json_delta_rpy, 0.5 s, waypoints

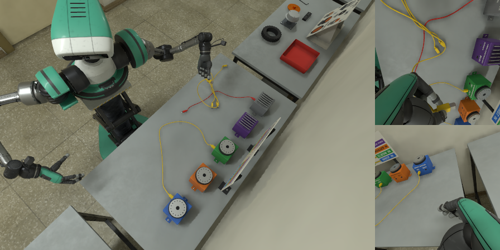R 327 -352 191, -14 81 -57, 96 -4 -29, 96, tips 15 -12 123, 21 106 124, 4 106 125, -13 107 122, -28 104 102. L 391 452 260, 77 -62 -16, 7 -16 98, 1, tips 16 -34 124, 16 -56 126, 7 -45 63, -10 -43 56, -22 -42 51. Base. Camera 811 -189 1207, -27 34 -90, 66 74 9

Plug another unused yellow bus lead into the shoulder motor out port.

{"right": {"position": {"x": 0.2, "y": -0.2, "z": -0.2}, "rotation": {"roll": -0.1, "pitch": 0.0, "yaw": 0.1}, "thumb": {"thumb_x": -0.1, "thumb_y": 0.1, "thumb_z": 0.0}}, "left": {"position": {"x": 70.5, "y": -170.2, "z": -47.7}, "rotation": {"roll": -7.1, "pitch": -2.0, "yaw": -5.4}, "grip": 0.00, "thumb": {"thumb_x": 2.1, "thumb_y": -17.5, "thumb_z": -6.0}, "index": {"index_x": 2.8, "index_y": 17.1, "index_z": -7.1}, "middle": {"middle_x": -0.1, "middle_y": 0.5, "middle_z": 0.1}, "ring": {"ring_x": -0.1, "ring_y": -0.2, "ring_z": -0.2}, "little": {"little_x": 0.3, "little_y": 0.0, "little_z": -0.1}}, "base": {"forward": 0.0, "left": -0.1, "turn_left": 0.0}}
